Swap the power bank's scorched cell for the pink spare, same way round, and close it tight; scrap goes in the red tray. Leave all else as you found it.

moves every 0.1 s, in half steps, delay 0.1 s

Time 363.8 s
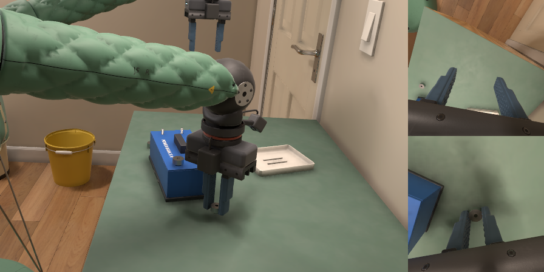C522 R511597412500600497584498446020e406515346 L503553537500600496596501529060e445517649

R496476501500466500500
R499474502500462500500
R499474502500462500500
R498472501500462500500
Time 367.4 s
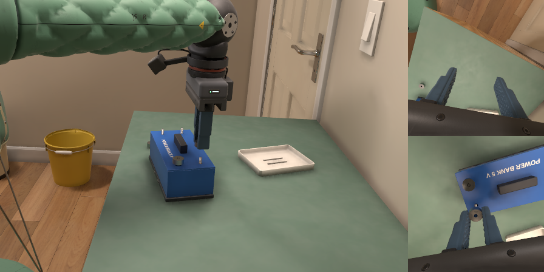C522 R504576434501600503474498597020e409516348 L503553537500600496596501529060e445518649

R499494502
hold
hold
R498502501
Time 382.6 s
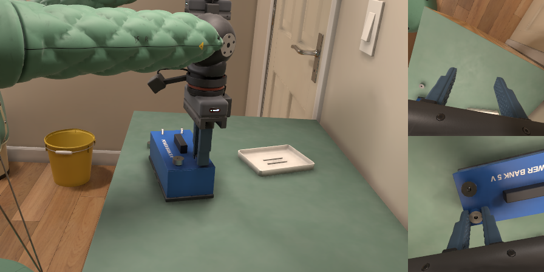C522 R504583434502600503471498596019e410520347 L503553537500600496596501529060e445517649

R499498502500574500500e511492509
R499498502500596500500e511490509
R499498502500604500500e509488510
R499498502500608500500e509484510
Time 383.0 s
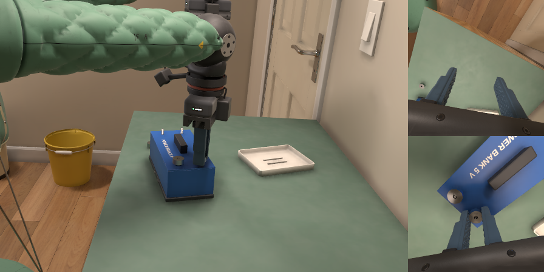C522 R505583433503600501531498595019e410519347 L503553537500600496596501529060e445518649

R499498502500606500500e509484512
R499498502500606500500e508482512
R499498502500604500500e508482512
R499496502500606500500e508480512
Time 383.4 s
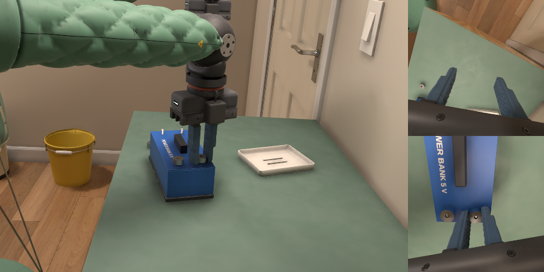C522 R505584432503600499590498544019e409515348 L503553537500600496596501529060e445518649

R499496502500606500500e508478514
R499496502500606500500e508478514
R499496502500606500500e509476516
R499496502500606500500e509474516
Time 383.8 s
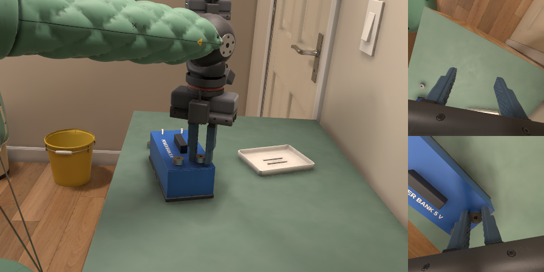C522 R504584430501600497594498466019e408511350 L503553537500600496596501529060e445518649

R497496503500604500500e509476518
R497496503500608500500e510474520
R497496503500608500500e510472520
R497496503500606500500e510470522
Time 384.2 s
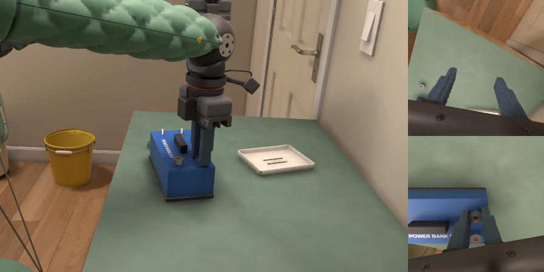C522 R502584431499600497541498409019e407505352 L503553537500600496596501529060e445518649

R497496503500606500500e511468524
R497496503500606500500e511468526
R497496503500606500500e512466528
R497496503500606500500
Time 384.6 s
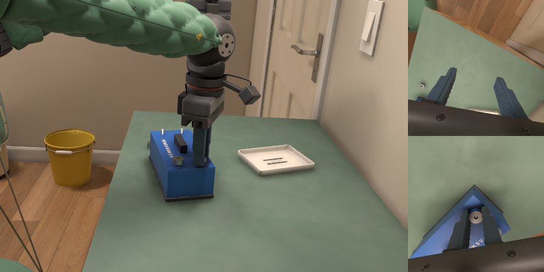C522 R501584432497600499464498407019e407498356 L503553537500600496596501529060e445518649

R497496503500606500500
R497496503500606500500
R497496503500608500500
R497496503500608500500
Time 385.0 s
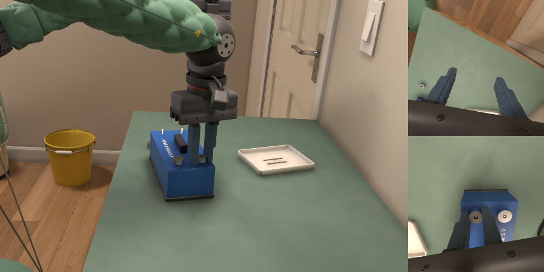C522 R501584434498600501408498460019e405489361 L503553537500600496596501529060e445518649

R497496503500608500500
R497496503500602500500
R497496503500584500500
R497496503500560500500
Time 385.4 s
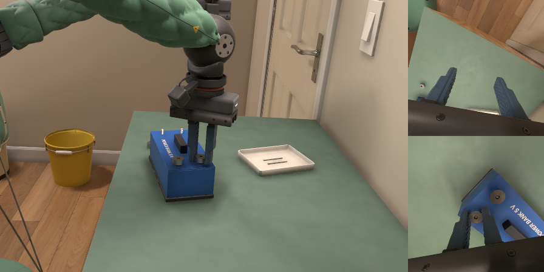C522 R503584435500600503409498542019e404476371 L503553537500600496596501529060e445518649

R497496503500532500500
hold
hold
R497496503501500502515
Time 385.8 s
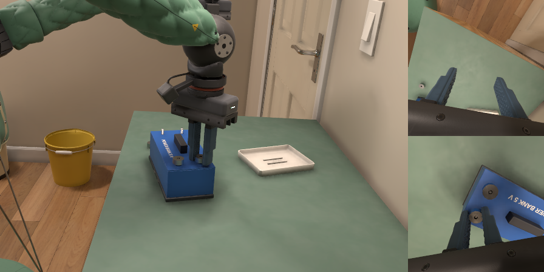C522 R503584435500600503416498555019e404474374 L503553537500600496596501529060e445517649

R497496503501500502510
hold
R498496501
hold
